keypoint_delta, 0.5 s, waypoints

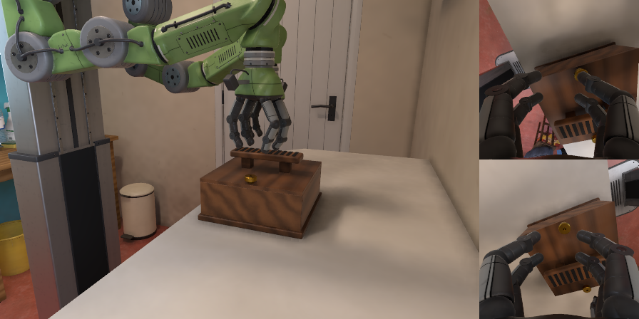R 37 145 671, 0 100 0, -75 0 66, 50, tips 18 -33 147, 18 33 147, -18 33 147, -18 -33 147. L 70 171 898, 0 100 1, 75 1 -66, 49, tips 18 33 147, 18 -32 147, -18 -32 147, -18 32 147. Base. Camera 333, 0 26 97, 100 0 0

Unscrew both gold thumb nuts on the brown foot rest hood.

R486528508518500518486500483t500500500i500501500m500501500r500499500 L530503471517499517485500482t500500500i500499500m500499500r500501500 B500500500
